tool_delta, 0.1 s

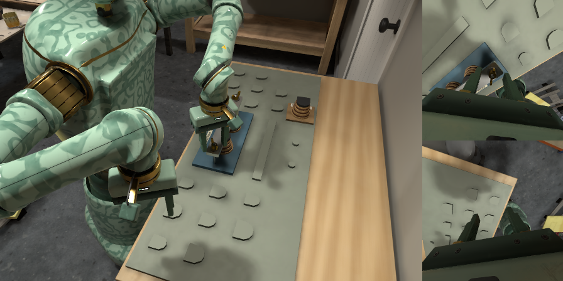R -118 524 334, 0 100 0, -98 0 -20, 60. L 5 585 584, 0 100 0, -93 0 -36, 47. Base. Camera 686, 0 70 71, 100 0 0

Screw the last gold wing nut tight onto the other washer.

R500500500 L501500500500500501461 B500500500
